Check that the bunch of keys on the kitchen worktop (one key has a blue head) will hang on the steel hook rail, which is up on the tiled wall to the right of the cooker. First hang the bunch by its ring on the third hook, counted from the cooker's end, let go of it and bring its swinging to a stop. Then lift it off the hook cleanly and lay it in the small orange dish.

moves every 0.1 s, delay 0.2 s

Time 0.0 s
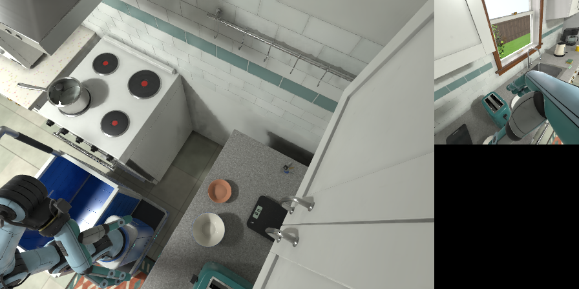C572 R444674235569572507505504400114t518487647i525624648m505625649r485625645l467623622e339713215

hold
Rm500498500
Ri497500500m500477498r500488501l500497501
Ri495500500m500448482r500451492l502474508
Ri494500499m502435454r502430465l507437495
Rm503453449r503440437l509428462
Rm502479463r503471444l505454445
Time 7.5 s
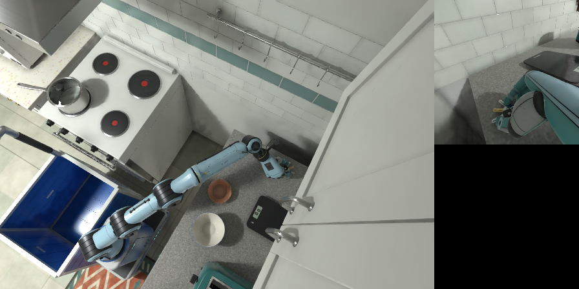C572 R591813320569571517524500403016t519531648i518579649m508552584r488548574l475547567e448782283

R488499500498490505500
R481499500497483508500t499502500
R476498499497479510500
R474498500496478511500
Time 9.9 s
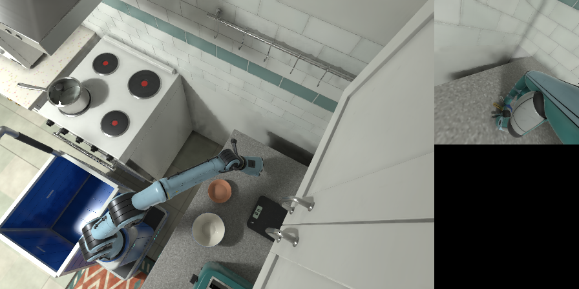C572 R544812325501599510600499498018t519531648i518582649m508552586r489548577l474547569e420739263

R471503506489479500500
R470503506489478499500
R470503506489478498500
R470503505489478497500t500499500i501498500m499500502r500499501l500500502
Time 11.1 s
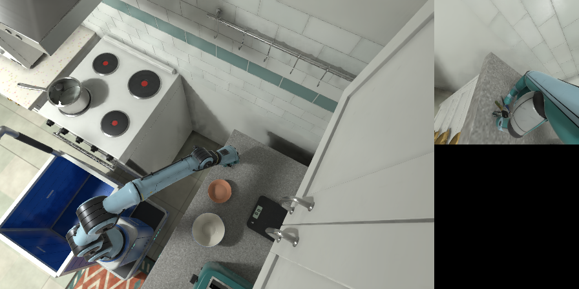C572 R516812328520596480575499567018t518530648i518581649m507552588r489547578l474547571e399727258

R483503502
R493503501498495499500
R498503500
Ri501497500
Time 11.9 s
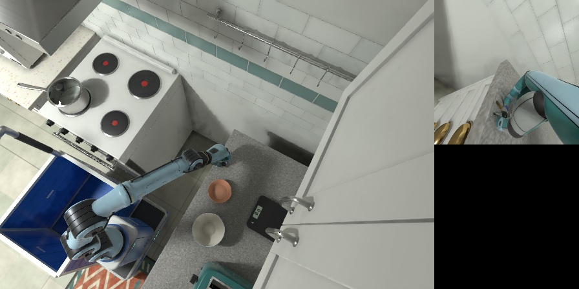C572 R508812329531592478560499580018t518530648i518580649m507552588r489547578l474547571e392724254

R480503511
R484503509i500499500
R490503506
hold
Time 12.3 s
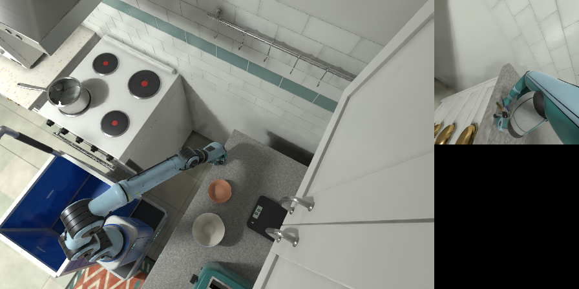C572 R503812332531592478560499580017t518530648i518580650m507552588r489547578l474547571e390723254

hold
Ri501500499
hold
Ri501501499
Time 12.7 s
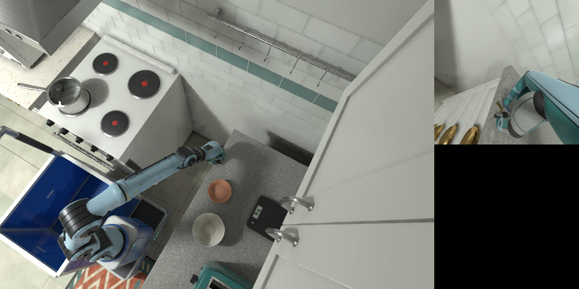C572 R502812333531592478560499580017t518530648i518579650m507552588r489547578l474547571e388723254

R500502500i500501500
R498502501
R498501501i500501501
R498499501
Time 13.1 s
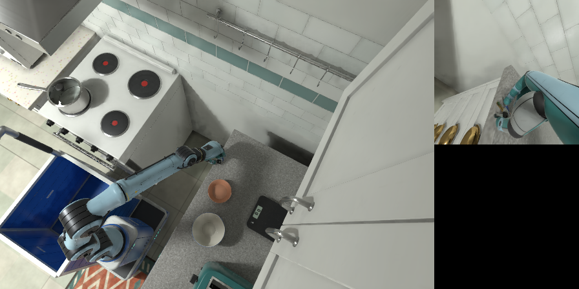C572 R501812333531592478560499580018t518530648i518580648m507552588r489547578l474547571e388723254

R500497501t500496500i500506501
R500495501t500495500i500508500
R499490502499500501500t500497500i500506500
R496483504497498501500t500496500i499504500
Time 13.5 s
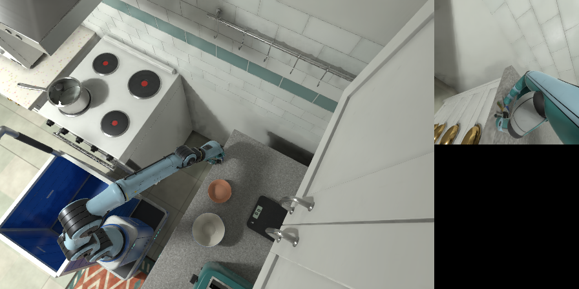C572 R501812333531592477560500580021t518528648i518583649m507552588r489547578l474547571e388723254

R494482507492496501500t500498500i499501500
R491488511486493501500t500497500
R490495514482491502500t500499500i500499500
R489500515480489502500
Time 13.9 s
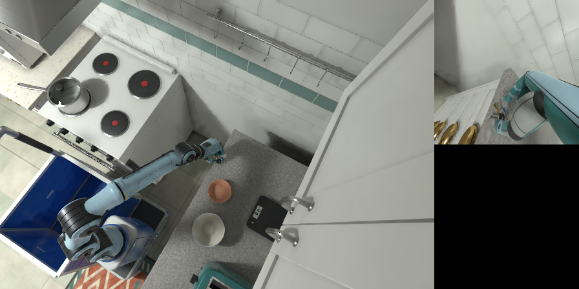C572 R499807334530592474558504581028t518524648i518588649m507552588r489547578l474547571e387722255

R488502515479489503500t500503500i500498500
R488502515479489503500t500501500
R488503515478489503500t500501500
R490503513478489502500t501505499i501494499m500500498r500501498l501500498
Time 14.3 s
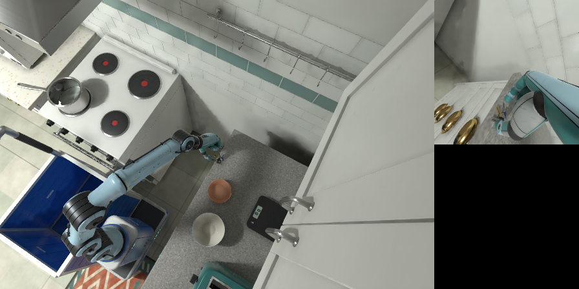C572 R496807338533584457548524585027t518525648i518587649m507552588r489547578l474547571e390724261

R492504511479489502500t500501500i500498500m500500501r500500501l501500500
R494506508479489502500t500503500i500497500m500501500r499500500
R496507505479489503500t500503500i500497500m500500498r500500498l500500498
R496508504478489503500t500500501i500499500m500500501r500500501l500499500
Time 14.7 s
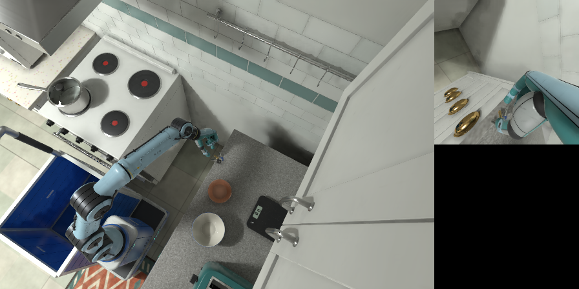C572 R493807342538573443536546581022t518528648i518584649m507552588r489548578l475547570e392728269

R497508503478489502500t500504499i500495499m500500499r500500499l500500499
R497508503478489502500t500499500i500501500m500500502r500500502l500500502
R496508503479489502500t500501500i499500500
R497508503479489502500
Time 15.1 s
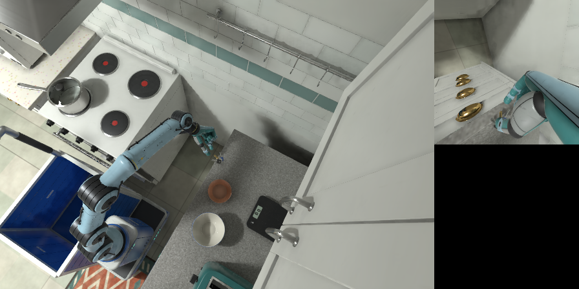C572 R492809342544558432525565572018t518530648i518581649m507552587r488548578l475546570e395732277

R496508503479489502500
R497509502478489502500t500505499i500495499m500500498r500501498l501500498
R497508502478489502500t500501500i501500500m500500501r499500500l501500500
R497508502478489502500t500504499i500496499m500500499r500500499l500500499
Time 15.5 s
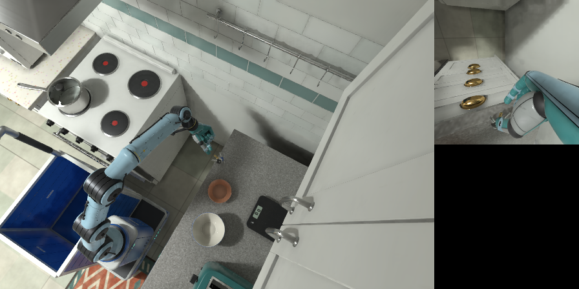C572 R491811343552542426515581556019t518530648i518582649m508552588r488548579l474547571e397736284

R497508501478489502500t500499501i500501501m500500501r500500501l500500501
R498509499478489503500t500501500i500499500
R500509498479489502500t500503500i500497500m500500498r500500498l500500498
R502509496479489502500t500501500i499500500m500501501r500500501l501500500
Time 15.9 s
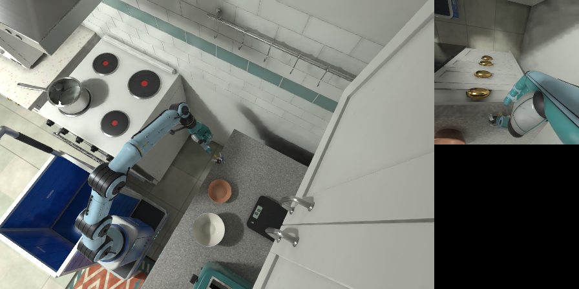C572 R491813343561525425507593536016t518532648i518581649m508551587r488548578l475547571e398741290

R503508495479489502500t500504499i500497499m500501500r500500499l500500499
R503508495478489502500t500498500i500500501m500500502r500500502l500500501
R502507496482491502500i500499500r500500501l500500501
R501504497
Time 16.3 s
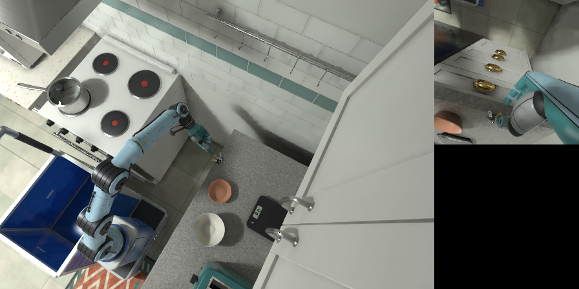C572 R492815342570509429502599513013t518535648i518579649m508552587r488548578l475547570e398745295

R500501498495498500500
R500500499
hold
hold
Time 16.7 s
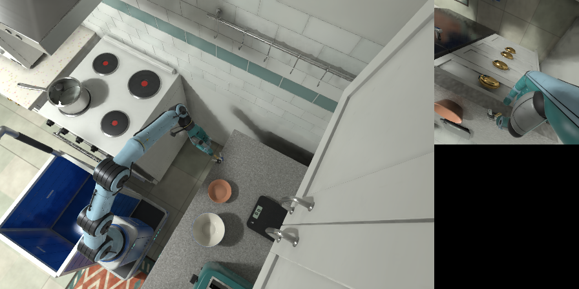C572 R493816341575500433500600501014t518533648i518579649m508551588r488548579l475547571e398747297

R505499497500501500500t500501500i500499500
R511500494500502500500t500503500i500498500r500500499
R514500492500503500500t501508498i501492498m500500497r500500497l500500498
R514500491500503500500t500501500i500498500m499500500r499500500l501500500
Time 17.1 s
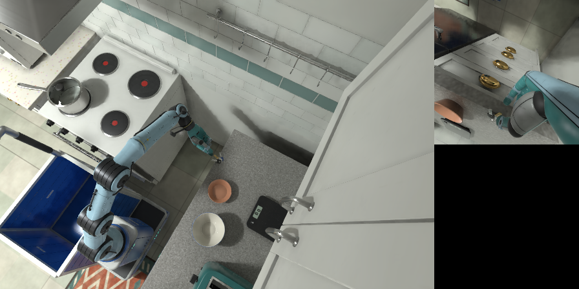C572 R493816341574500433500600500014t518533648i518578649m508551588r488548579l475547571e399747297

R512500491t500500501r500500501
R510500491t500501500i500499500m500500501r500500501l501500500
R506500494t499499500i499501500m500501501l500500501
R503500497t500502500i500498500l499500500
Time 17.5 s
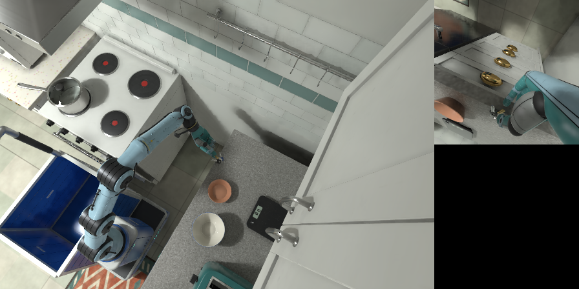C572 R498816338572500431500600500010t518536648i518576649m507551588r488548578l475546571e402748297

Rt500505499i500496499m500500499r500500499l500500499
Rt500500501i500501501m500500501r500500501l501500500
Rt500502501i500499501r500500501l501500500
Rt500502501i500498501m500500501r500500501
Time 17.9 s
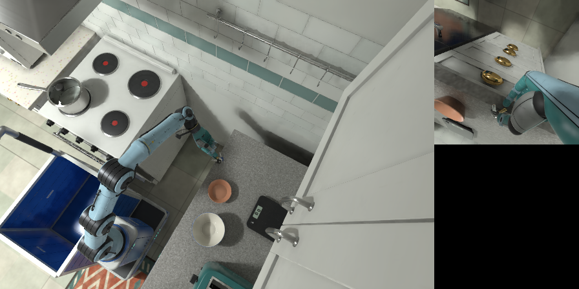C572 R499816337572500431500600500005t518539647i519573648m507552588r488548578l474546570e402748296

Rt500505500i500495500
Rt500506500i501494500
Rt500505500i501494500
Rt500505500i501494500
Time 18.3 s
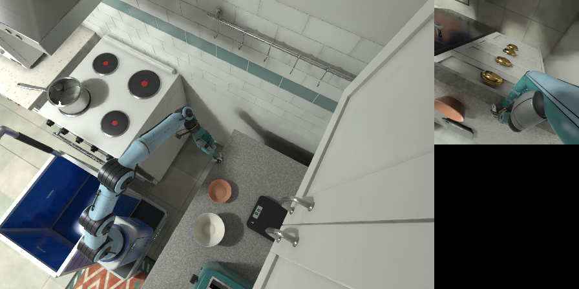C572 R499816337572500431500600500001t518542648i519571649m508552589r488548579l475546571e402748296

Rt499505500i500494500
Rt499505500i500495500
Rt500506498i501494498m500500499r500500499
Rt502512495i503487495m500500496r500500497l500500497
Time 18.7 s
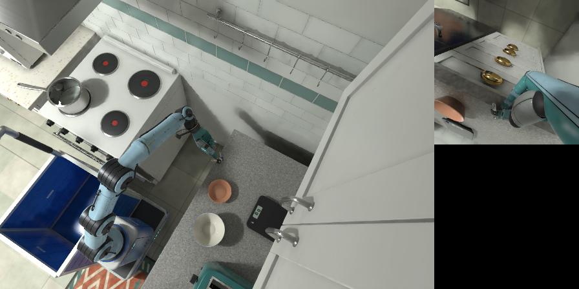C572 R499816337572500431500600500000t518547649i519565650m508552589r488548579l475546571e402748296

Rt502513494i503487494r500500496l501500497
Rt501508497i501493497m500500496l501500497
Rm500500496r500500496l501501497
Rm500500496
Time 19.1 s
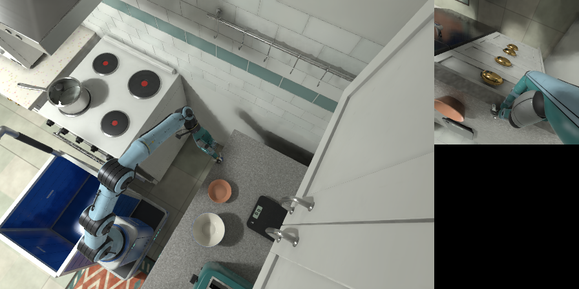C572 R499816337572500431500600500000t519548648i521563649m508552585r489548576l475546568e402748296

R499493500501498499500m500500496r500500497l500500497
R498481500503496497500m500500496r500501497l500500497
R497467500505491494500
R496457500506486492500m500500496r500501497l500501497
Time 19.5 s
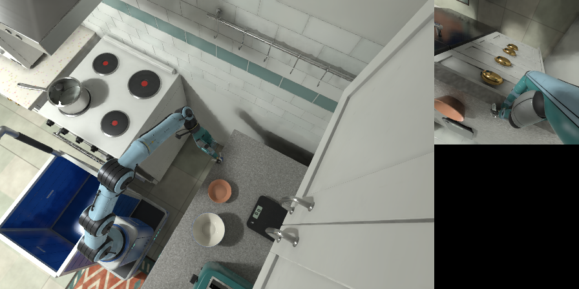C572 R499816337573500431501600501000t518548648i520564649m508552580r489547572l475547565e402748296

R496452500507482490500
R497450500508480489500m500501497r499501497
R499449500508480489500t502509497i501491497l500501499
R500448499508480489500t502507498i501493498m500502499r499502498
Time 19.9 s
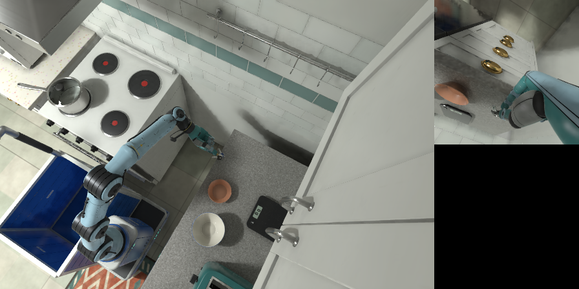C572 R499802338582497443509599508000t518548648i520563649m508552576r489548569l475548562e395739288

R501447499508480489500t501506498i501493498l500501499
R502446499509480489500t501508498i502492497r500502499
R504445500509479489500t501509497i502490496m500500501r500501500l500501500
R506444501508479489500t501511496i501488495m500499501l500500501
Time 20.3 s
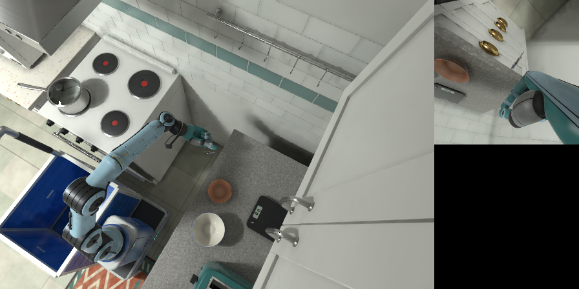C572 R499785339592490462519596521000t518550647i520562649m508554575r488550567l474549561e385728274

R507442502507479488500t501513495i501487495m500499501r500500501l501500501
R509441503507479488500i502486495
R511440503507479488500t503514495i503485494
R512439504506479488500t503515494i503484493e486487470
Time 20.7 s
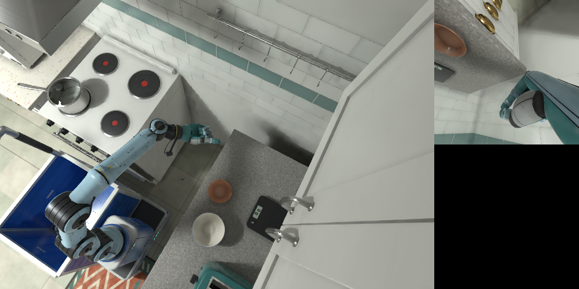C572 R501766340597481483524591535000t517550647i520562649m508553576r488551567l474549561e378721260

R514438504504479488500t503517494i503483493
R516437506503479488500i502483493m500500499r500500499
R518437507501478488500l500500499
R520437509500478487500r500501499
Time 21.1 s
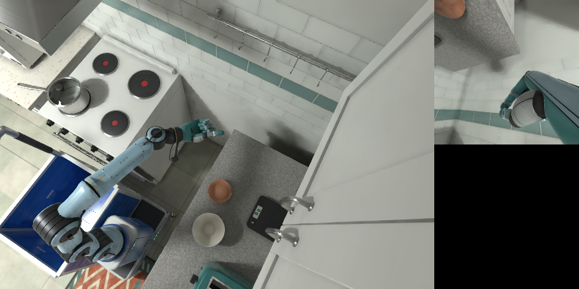C572 R505745343595468504526585546000t517550647i521562649m508553576r488551568l474549561e373717250

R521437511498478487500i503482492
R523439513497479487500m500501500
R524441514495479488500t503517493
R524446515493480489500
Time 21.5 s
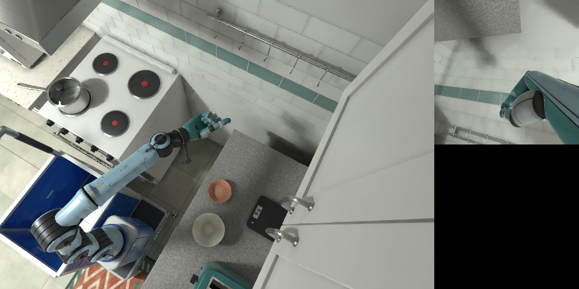C572 R511724347586456526526581553000t517550647i520561649m508553575r488551567l474549560e373716245

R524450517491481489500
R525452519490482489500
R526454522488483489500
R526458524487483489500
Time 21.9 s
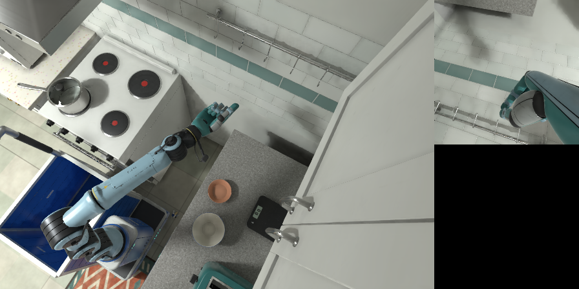C572 R518706353572449547524582553000t517550647i520561649m508554575r488551567l474549560e379716247

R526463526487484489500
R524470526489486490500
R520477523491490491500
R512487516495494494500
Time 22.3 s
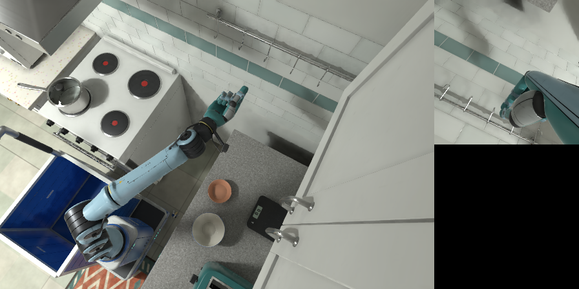C572 R526693362555449566525586545000t517550647i520561649m508554575r488551567l474549560e393721254

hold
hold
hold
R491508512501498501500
